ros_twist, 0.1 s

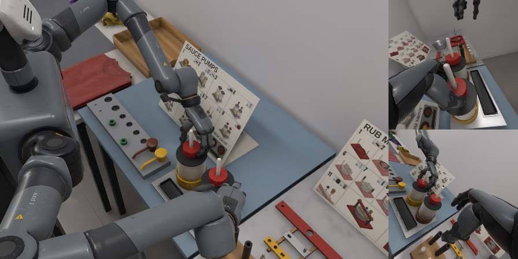R 428 -354 1145, 12 24 -96, 68 68 26, 73, tips 16 2 123, 28 91 125, 6 91 124, -13 40 66. L 457 -55 1036, -31 -20 -93, -50 86 -2, 46, tips 25 -12 123, 26 -75 124, 6 -73 123, -14 -43 56. Base. Camera 194 -784 1967, 23 63 -74, 94 -35 0

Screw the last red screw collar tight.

right_twist: {linear: {x: 0.000, y: 0.000, z: 0.000}, angular: {x: 0.00, y: 0.00, z: 0.00}}
right_gripper: {position: 0.072}
right_thumb: {thumb_x: 0.000, thumb_y: 0.000, thumb_z: 0.000}
right_index: {index_x: 0.000, index_y: 0.000, index_z: 0.000}
right_middle: {middle_x: 0.000, middle_y: 0.000, middle_z: 0.000}
right_ring: {ring_x: 0.000, ring_y: 0.000, ring_z: 0.000}
left_twist: {linear: {x: 0.000, y: 0.000, z: 0.000}, angular: {x: 0.00, y: -0.01, z: -0.19}}
left_gripper: {position: 0.031}
left_thumb: {thumb_x: 0.000, thumb_y: 0.000, thumb_z: 0.000}
left_index: {index_x: 0.000, index_y: 0.000, index_z: 0.000}
left_middle: {middle_x: 0.000, middle_y: 0.000, middle_z: 0.000}
left_ring: {ring_x: 0.000, ring_y: 0.000, ring_z: 0.000}
cmd_vel: {linear: {x: 0.000, y: 0.000}, angular: {z: 0.00}}
